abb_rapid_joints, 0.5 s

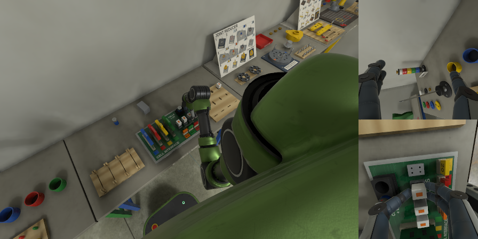R joints 29 1 114 16 -82 154, 460 -398 61, -8 0 -100, -100 1 8, 25, tips 0 -20 144, 12 22 146, -12 22 146. L joints 37 6 131 0 -109 0, 498 532 265, 75 55 -37, -29 -22 -93, 126, tips 0 75 145, 12 -74 147, -12 -74 147. Torso joints 655. Base. Head -37 57. Camera 88 -41 807, 43 -33 -84, -60 -80 0
T_ROB_R: MoveAbsJ [28.6,0.8,113.6,16.2,-82.4,154.4], vmax, fine, tool0;
T_ROB_R: g_MoveTo 25.3;
T_ROB_R: Set_thumb [0.0,-20.3,144.4];
T_ROB_R: Set_index [11.5,22.0,146.2];
T_ROB_R: Set_middle [-11.5,22.1,146.4];
T_ROB_L: MoveAbsJ [36.9,6.1,131.2,0.3,-108.9,0.0], vmax, fine, tool0;
T_ROB_L: g_MoveTo 126.1;
T_ROB_L: Set_thumb [0.0,75.2,145.4];
T_ROB_L: Set_index [11.5,-74.1,146.5];
T_ROB_L: Set_middle [-11.5,-74.1,146.5];
Set_torso [654.5];
Set_base [0.0,0.0,0.0];
Set_head [-37.1,57.3];

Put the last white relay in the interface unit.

T_ROB_R: MoveAbsJ [29.2,2.4,115.7,16.4,-86.2,155.0], vmax, fine, tool0;
T_ROB_R: g_MoveTo 39.1;
T_ROB_R: Set_thumb [0.0,-28.3,145.4];
T_ROB_R: Set_index [11.5,27.8,146.2];
T_ROB_R: Set_middle [-11.5,27.9,146.4];
Set_head [-37.0,57.3];
